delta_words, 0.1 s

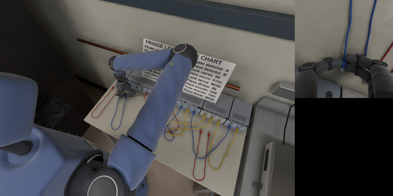R -231 989 666, 0 100 0, -100 0 8, 5, tips 0 -15 158, 15 12 160, -15 13 160. Base. Camera 1001, -6 84 54, 100 7 0

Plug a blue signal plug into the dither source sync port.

R right 15 up 29 near 13 tipaway 0 close 5t500510494i500491495m500490495 B500500500
